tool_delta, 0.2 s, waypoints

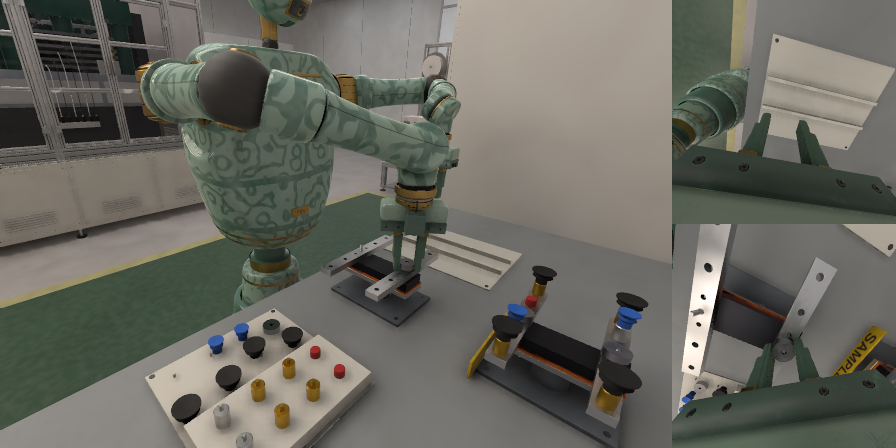R 139 295 529, 0 100 0, 100 0 -9, 27. L 256 243 831, 0 100 0, 73 0 -69, 37. Base. Camera 393, 1 38 92, 100 -2 0

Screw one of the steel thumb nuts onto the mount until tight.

R500500500500500557490 B500500500
